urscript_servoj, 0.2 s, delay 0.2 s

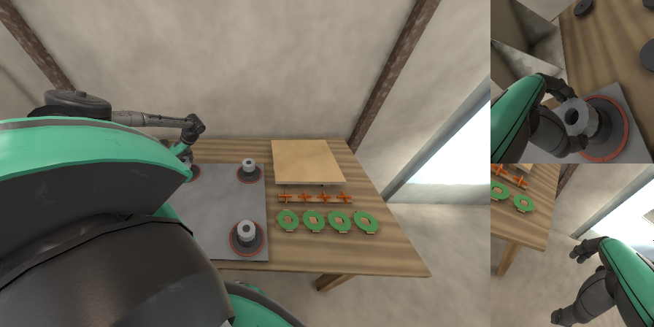R joints 27 106 -39 126 92 -32 3, 401 -337 217, 1 1 -100, 91 42 1, 84, tips 15 -3 124, 24 96 125, 6 96 125, -10 40 66, -22 39 59. L joints 79 89 -106 81 69 -87 142, 254 666 80, 0 0 -100, 81 -59 0, 50, tips 15 -14 124, 24 -79 125, 6 -79 125, -10 -43 56, -22 -41 51. Torso joints 313. Base. Head 45 42. Camera 84 59 595, 48 53 -70, 71 -71 -4
servoj([0.4740, 1.8507, -0.6887, 2.1953, 1.6021, -0.5613, 0.0580]) # right
rq_move(31) # right
set_thumb([0.015, -0.003, 0.124]) # right
set_index([0.024, 0.096, 0.125]) # right
set_middle([0.006, 0.096, 0.125]) # right
set_ring([-0.010, 0.040, 0.066]) # right
set_little([-0.022, 0.039, 0.059]) # right
servoj([1.3715, 1.5568, -1.8583, 1.4055, 1.2110, -1.5166, 2.4706]) # left
rq_move(123) # left
set_thumb([0.015, -0.014, 0.124]) # left
set_index([0.024, -0.079, 0.125]) # left
set_middle([0.006, -0.079, 0.125]) # left
set_ring([-0.010, -0.043, 0.056]) # left
set_little([-0.022, -0.041, 0.051]) # left
set_torso([0.313])
set_base([0.000, 0.000, 0.0000])
set_head([0.7866, 0.7329])

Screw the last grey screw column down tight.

servoj([0.4799, 1.8566, -0.6847, 2.1991, 1.6100, -0.5655, 0.0572]) # right
rq_move(30) # right
set_middle([0.006, 0.097, 0.125]) # right
set_ring([-0.010, 0.041, 0.065]) # right
set_little([-0.021, 0.039, 0.059]) # right
servoj([1.3489, 1.6544, -1.8463, 1.5643, 1.0430, -1.4026, 2.3047]) # left
rq_move(163) # left
set_thumb([0.017, -0.048, 0.116]) # left
set_index([0.022, -0.062, 0.123]) # left
set_middle([0.006, -0.061, 0.120]) # left
set_little([-0.021, -0.041, 0.052]) # left
set_torso([0.310])
